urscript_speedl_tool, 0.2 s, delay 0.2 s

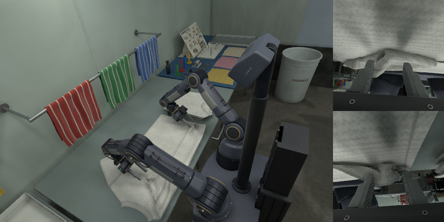R 65 909 1016, 69 61 -38, 48 0 88, 44. L -228 907 640, 69 61 -38, 48 0 88, 44. Base. Camera 1772, -7 61 79, 99 11 0

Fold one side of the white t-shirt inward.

speedl(in_tool([0.045, 0.003, -0.101, 0.01, 0.52, 0.00]), a=5) # right
rq_move(154) # right
speedl(in_tool([0.029, 0.007, -0.096, 0.00, 0.54, 0.00]), a=5) # left
rq_move(153) # left
set_base([0.000, 0.000, 0.00])
